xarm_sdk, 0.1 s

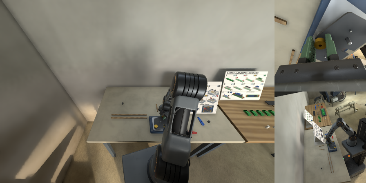R 382 -179 929, 0 0 -100, -93 -37 0, 25. Base. Camera 19 144 1615, 71 -19 -68, -26 -97 0
arm.set_servo_cartesian([382.0, -179.4, 929.5, -179.8, 0.0, -68.1])
arm.set_gripper_position(224)
base.move(0.0, 0.0, 0.0)

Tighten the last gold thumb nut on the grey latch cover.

arm.set_servo_cartesian([383.5, -177.6, 929.6, -179.8, 0.0, -97.7])
arm.set_gripper_position(0)
base.move(-0.1, 0.0, 0.0)
